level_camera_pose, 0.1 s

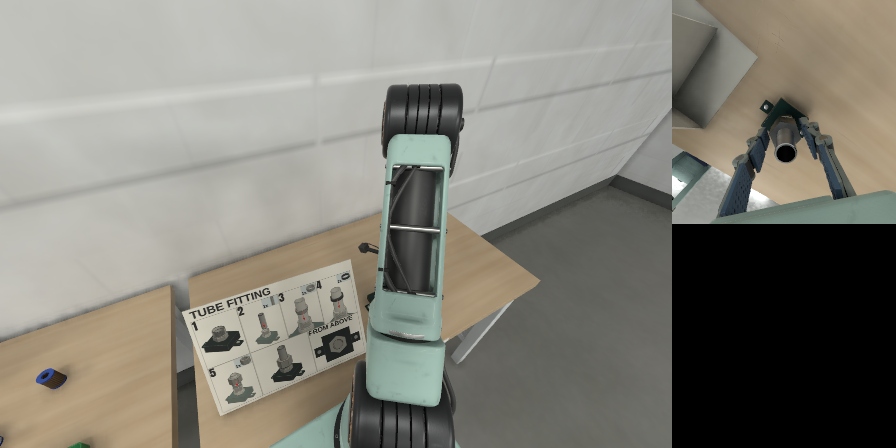R 155 710 479, 0 100 0, 20 0 98, 55. Base. Camera 788, 0 66 75, 100 0 0
R539678370500600500520500598055 B500500500

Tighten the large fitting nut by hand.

R539678370500600500476500597055
